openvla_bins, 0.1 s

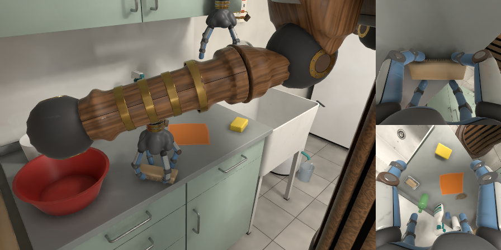R 142 -334 1183, 0 87 49, -76 32 -57, 195, tips 0 -110 179, 109 0 179, 0 109 179, -109 0 179. L -113 168 980, -1 87 49, 86 -25 45, 96, tips 0 58 179, 58 0 179, 0 -58 179, -58 0 179. Camera 664, 1 -87 -49

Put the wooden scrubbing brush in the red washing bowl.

128 128 128 128 128 128 255 128 128 128 128 128 128 128 128 128 128 128 128 128 129 128 128 128 128 112 128 132 127 132 128 127 128 124 127 124 128 127
